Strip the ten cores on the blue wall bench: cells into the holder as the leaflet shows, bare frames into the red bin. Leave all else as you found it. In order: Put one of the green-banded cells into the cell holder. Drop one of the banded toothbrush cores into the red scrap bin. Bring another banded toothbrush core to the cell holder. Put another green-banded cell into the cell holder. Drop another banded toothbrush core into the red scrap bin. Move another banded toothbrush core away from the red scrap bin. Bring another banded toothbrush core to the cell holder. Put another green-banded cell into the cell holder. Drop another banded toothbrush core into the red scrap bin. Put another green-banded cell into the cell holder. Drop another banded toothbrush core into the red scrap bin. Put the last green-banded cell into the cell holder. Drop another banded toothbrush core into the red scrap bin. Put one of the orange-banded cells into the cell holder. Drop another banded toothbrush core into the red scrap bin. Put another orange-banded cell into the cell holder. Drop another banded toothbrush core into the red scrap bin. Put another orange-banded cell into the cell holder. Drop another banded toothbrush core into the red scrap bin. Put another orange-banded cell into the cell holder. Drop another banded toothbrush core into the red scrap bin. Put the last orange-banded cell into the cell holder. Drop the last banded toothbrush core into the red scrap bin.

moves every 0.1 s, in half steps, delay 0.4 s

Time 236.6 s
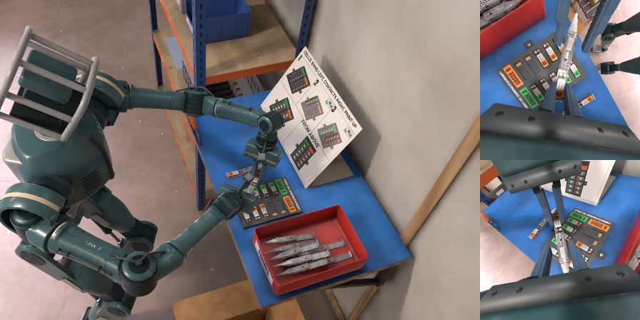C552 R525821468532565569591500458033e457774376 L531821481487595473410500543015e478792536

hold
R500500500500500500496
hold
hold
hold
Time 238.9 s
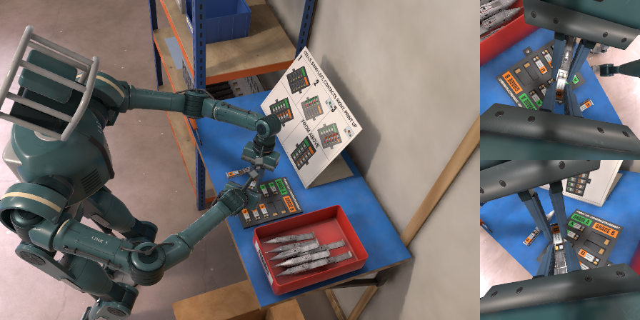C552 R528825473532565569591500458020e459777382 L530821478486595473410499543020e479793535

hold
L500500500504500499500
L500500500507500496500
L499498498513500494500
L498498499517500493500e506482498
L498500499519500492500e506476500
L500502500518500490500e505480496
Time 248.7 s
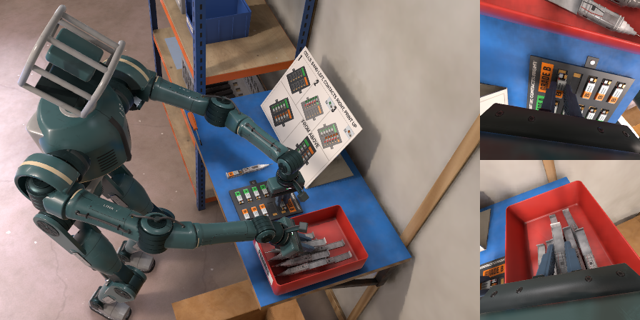C552 R573830426574565515520500402020e461777403 L553837470499600499406499467015e499787522

L501508498
L499508498
L500508500
L500506500
L500506500
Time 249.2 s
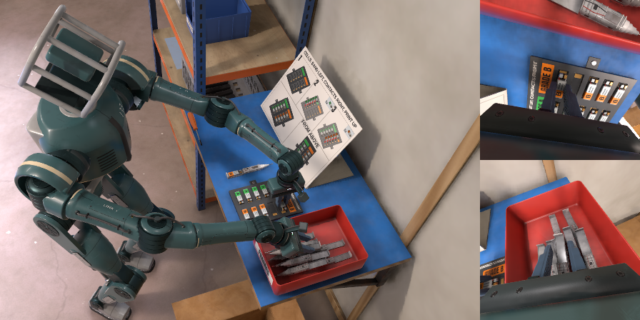C552 R573830426574565515520500402030e461777403 L554839470499600498406499467015e499787522

L500506500
L500508500
L499506498
L499508498
L500506500
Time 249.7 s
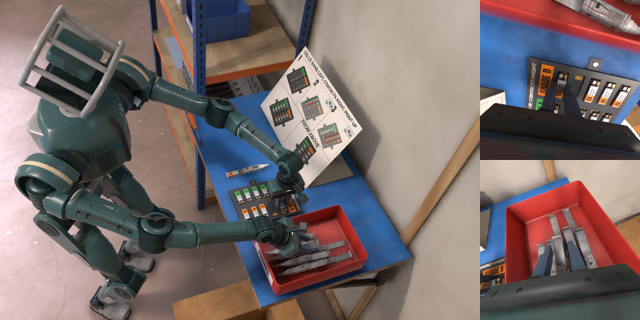C552 R573830426574565515520500402030e461777403 L554840470499600499406499467015e499788521

L500500500
hold
hold
hold
hold
hold
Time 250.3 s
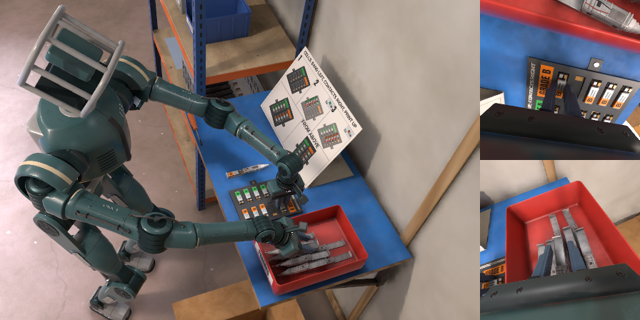C552 R573831426574565515520500402030e461777403 L554841470499600499406499467015e499788521

L500500500500500500514
L500500500500498500505
hold
hold
hold
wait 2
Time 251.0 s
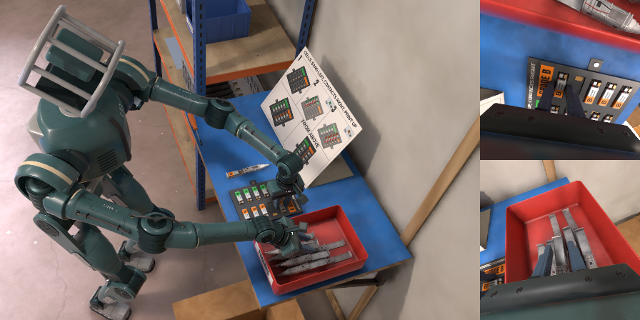C552 R573830426574565515520500402030e461777403 L554841470499600499406499467020e499788521

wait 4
R496486499 L500490500
R491468497 L500476500
R486444494 L498462501
R484436495 L495458504500498500504
R488456495 L485472513500486500500
R496486499 L476490524500474500500
L471500530501466502500
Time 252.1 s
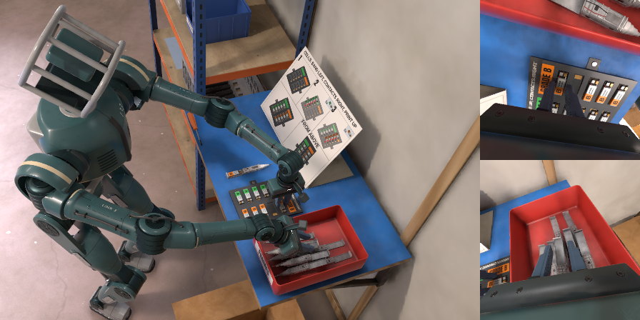C552 R572826426574565515520500402030e460774401 L554838470499600499406499466020e499787521

R501500502 L470500530501464502500
L469498528501466502500
L470498530500466500500
L470498530500466500500
L468500531501466502500
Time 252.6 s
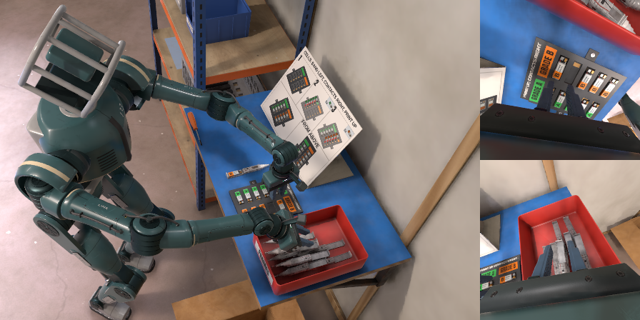C552 R570818425574565515520500402030e459768397 L547833476499600498416499445024e500790533

L467498529501466502500
L467498529501466502504e493508540
L469498528501466502500e496498543
R496500501500498500504 L471498528500466500500e496492541
R479498515500488500500 L473498523500468500500e494496535
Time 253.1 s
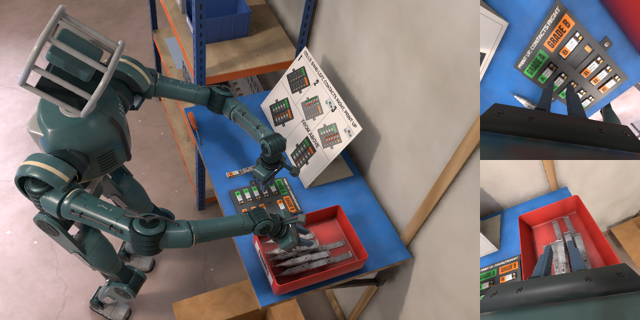C552 R570818425574565515520500402030e459768397 L539832484500600498437499422024e498795545

R459494531500476500500 L474498518501470502500e496494528
R446496544500470500500 L476500518501470502500e495498525
R444492549500466500500 L478500517500470500500e492502523
R438490550500464500500 L476502516500470500500e495496525
R435494547500466500500 L475502514500470500500e497490526
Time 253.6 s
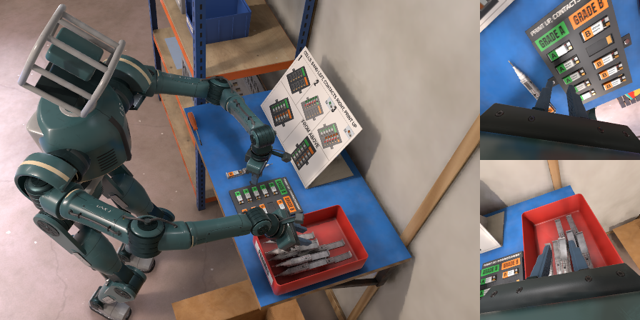C552 R567818427573565520526500404034e458767395 L531832490500600498461499408028e497794554

R436494543500466500500 L474500512500470500500e494492523
R438492542500464500500 L475498514500470500500e492500521
R438494544501464502500 L476500516501470502500
R438498544501464502504 L476502518501472502500
R438496544500466500500 L478502517500472500500
